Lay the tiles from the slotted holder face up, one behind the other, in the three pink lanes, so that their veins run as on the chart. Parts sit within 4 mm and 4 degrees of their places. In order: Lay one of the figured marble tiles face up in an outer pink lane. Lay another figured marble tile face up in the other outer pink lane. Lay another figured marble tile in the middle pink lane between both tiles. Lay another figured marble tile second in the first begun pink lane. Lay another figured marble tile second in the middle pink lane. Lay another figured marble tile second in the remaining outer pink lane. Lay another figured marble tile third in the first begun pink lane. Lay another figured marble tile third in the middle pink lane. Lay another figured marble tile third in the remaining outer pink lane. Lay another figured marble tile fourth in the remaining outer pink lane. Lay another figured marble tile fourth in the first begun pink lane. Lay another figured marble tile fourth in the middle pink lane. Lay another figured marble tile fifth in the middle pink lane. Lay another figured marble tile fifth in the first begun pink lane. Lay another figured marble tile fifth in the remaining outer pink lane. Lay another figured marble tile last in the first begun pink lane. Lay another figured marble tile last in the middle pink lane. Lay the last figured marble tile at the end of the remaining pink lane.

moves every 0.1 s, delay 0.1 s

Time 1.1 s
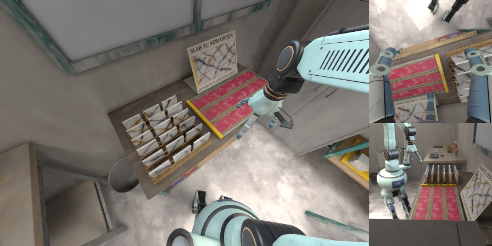C560 R568603312500600500402500520142t500418647i571541647m429541647e558505234 E512559

hold
R500496501
R500488501e500490500
R501480502501500500500e500480500
R501477503e500475501
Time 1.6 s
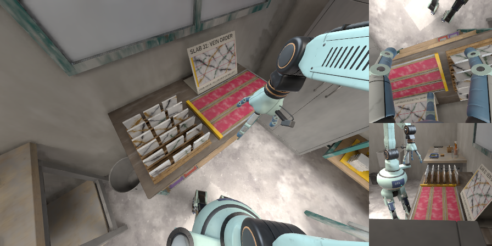C559 R568601314500600501402500520142t500418647i571541647m429541647e558505234 E512559

R500483502e500477502
R499489499e500481503
R499498496499500500500
hold
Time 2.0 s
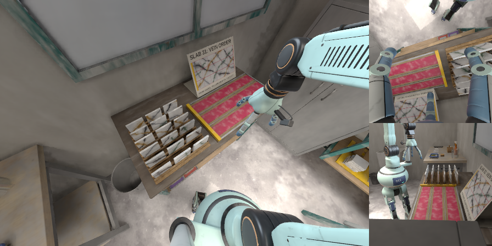C560 R568604313500600500402500520142t500418647i571541647m429541647e558504234 E512559

hold
hold
hold
E497500
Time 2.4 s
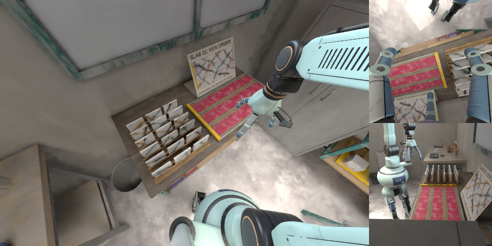C559 R568603314500600500402500520142t500418647i571541647m429541647e559504235 E512559

E480498
E455496
E434495
E434495
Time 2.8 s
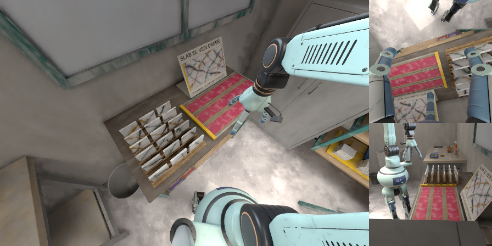C559 R551604324500600500400500501142t500418647i571541647m429541647e557504245 E501558

E454497
hold
hold
hold
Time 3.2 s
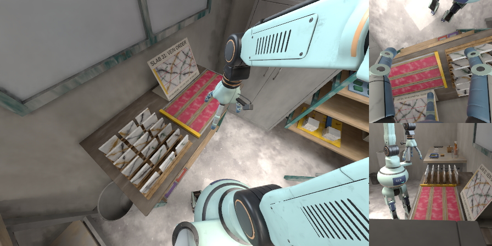C558 R540604329500600500401500490142t500418647i571541647m429541647e555505251 E494557

hold
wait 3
B500501506
B501501516
B502502527
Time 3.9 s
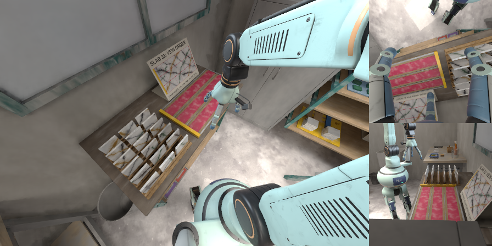C558 R539604329500600500401500489142t500418647i571541647m429541647e555505251 E494557

B502504537
B503505547
B504505556
B504506563
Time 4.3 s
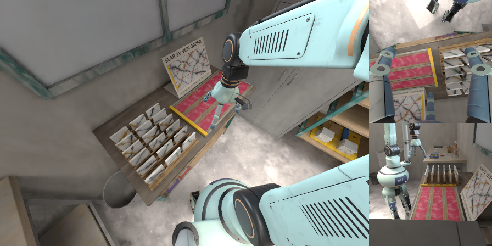C558 R540604329500600500401500489142t500418647i571541647m429541647e555505251 E494557

B504507570
B504507574
B504507576
B504508578
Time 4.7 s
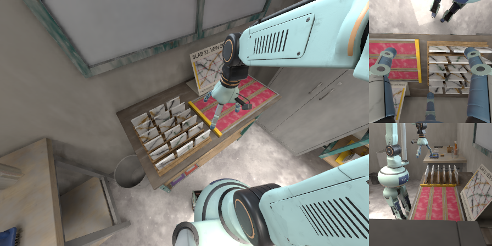C558 R539604329500600500401500489142t500418647i571541647m429541647e555505251 E494557

B504508578
B504507575
B504507572
B504507567
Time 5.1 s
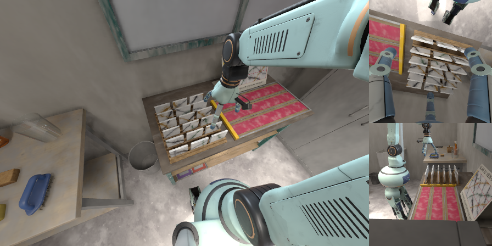C558 R539604329500600500401500489142t500418647i571541647m429541647e554505251 E494557

B504506559
B503505551
B503504542
B502502532
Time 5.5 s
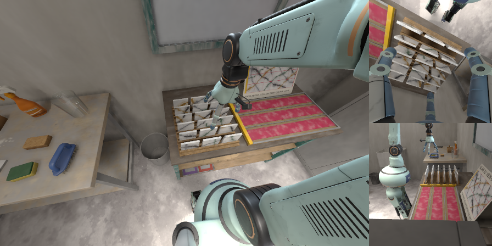C558 R539604329500600500401500489142t500418647i571541647m429541647e555505251 E494557

B501502522
B500501510
hold
hold
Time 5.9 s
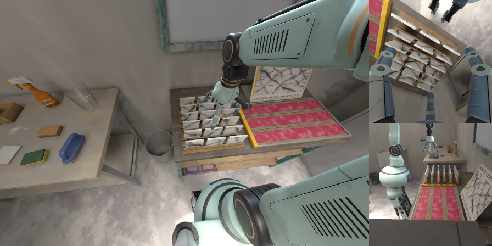C558 R539604329500600500401500489142t500418647i571541647m429541647e555505251 E494557

hold
hold
hold
R497503506500504500500t500508500i493496500m507496500
R495507513500509500500t500512500i490494500m510494500
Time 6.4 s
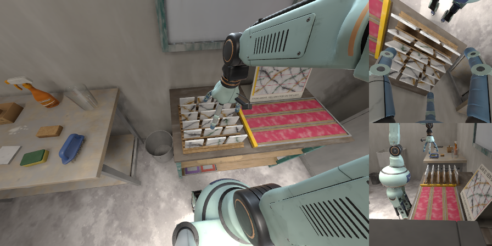C558 R539604330500600500400500492142t500420647i569540647m431540647e554505253 E494557

R490513524500516500500t500511500i490495500m510495500
R485518534500523500500t500508499i491495499m509495499
R480524542500529500500t500506500i491495500m509495500
R477527548500534500500t500505500i491494500m509494500
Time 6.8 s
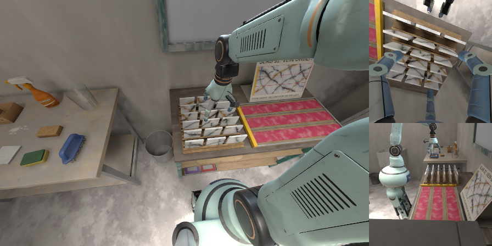C558 R534610341500600500402500518118t500432647i557533647m443533647e550508269 E494557

R476526552501535500500t500506500i490494500m510494500
R475524553501535500500t500507500i490494500m510494500
R475526552501535501500t500508500i490495500m510494500
R475528551502535501500t500508500i490494500m510494500
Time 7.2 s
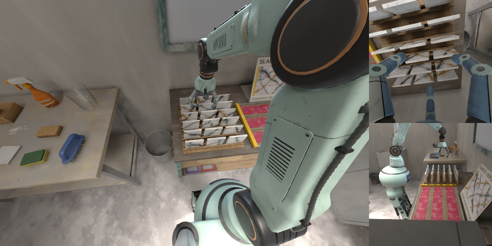C558 R522623366500600499429501570092t500441647i545526647m455525647e543520293 E494557

R475529551502535500500t500508500i490494500m510494500
R475528549501534500500t500508500i490494500m511494500
R479525543501530501500t500509500i489494500m511494500
R484521534501524501500t500511500i489494500m511494500
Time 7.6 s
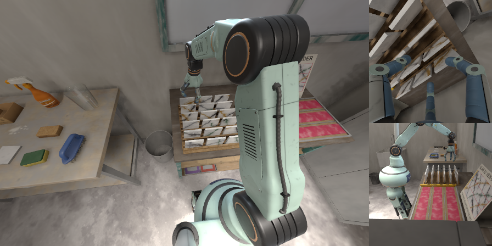C558 R512634384501600499467501594070t500450647i534520647m466519647e535538311 E494557

R490515522502515500500t500512500i495497500m505497500
R494511513502509500500t500512500i495497500m504498500
R498505505t500512500
Rt500505498i491495497m509495497
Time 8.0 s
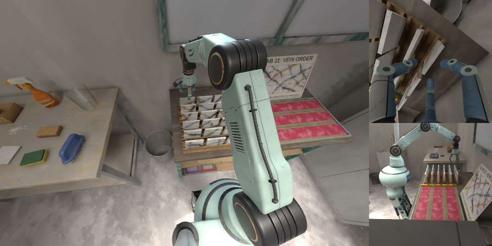C558 R508640393500600500488500599046t500466647i526515647m474515647e533545317 E494557

Rt500504500i499500500m501499500
Rt500506498i493496497m507496497
R500501501t500502501i503502501m497502501
R499507501
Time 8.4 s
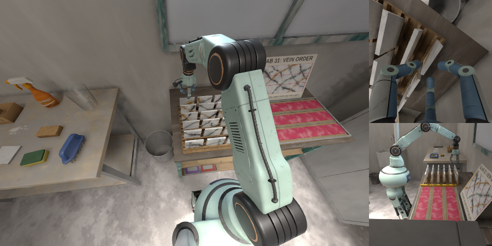C558 R508640393500600500487500599035t500472646i521512645m479512645e533545317 E494557

R499514501t500499501
R498522500499501500500
R497525500t500506500i495497500m505497500
R498521500t500512500i490494500m510494500
